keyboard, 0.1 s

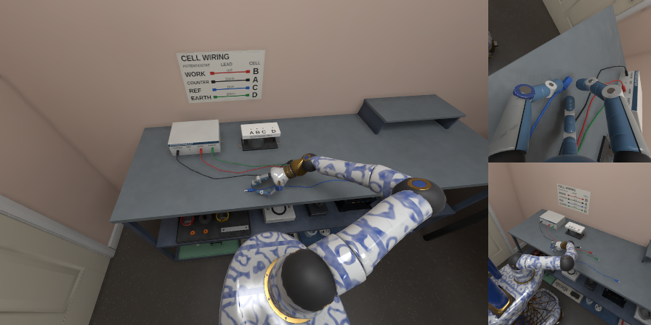R 57 692 436, -81 58 -8, -38 -42 82, 26, tips 0 -21 146, 18 10 147, -18 11 147. Base. Camera 727, 0 77 64, 100 0 0

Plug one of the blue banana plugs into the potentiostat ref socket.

> a3 f5 s1 x1
